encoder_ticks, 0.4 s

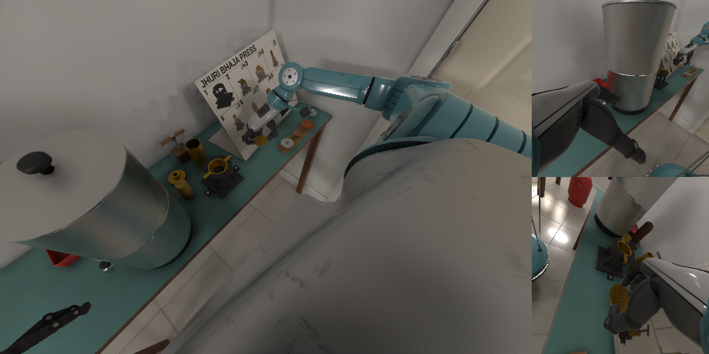R joints 17 69 -17 100 98 -62 -55, 429 -376 93, -1 0 -100, 48 88 -1, 27, tips 17 18 107, 16 76 108, 6 44 68. L joints -24 56 15 137 86 -51 16, 313 205 152, -22 -63 -75, -94 33 0, 96, tips 15 12 123, 21 -106 124, 4 -106 125. Torso joints 270. Base. Camera 128 -52 570, 35 -40 -85, -76 -65 0
2243,2839,1856,3183,3164,1341,1422,27,17,18,107,16,76,108,6,44,68,1771,2687,2215,3606,3024,1472,2229,96,15,12,123,21,-106,124,4,-106,125,270,0,0,2048

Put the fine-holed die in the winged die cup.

2448,2689,1737,3215,3072,1195,1459,12,17,23,106,17,72,106,6,44,68,1770,2687,2215,3606,3025,1472,2229,96,15,12,123,21,-106,124,4,-106,125,270,0,0,2048
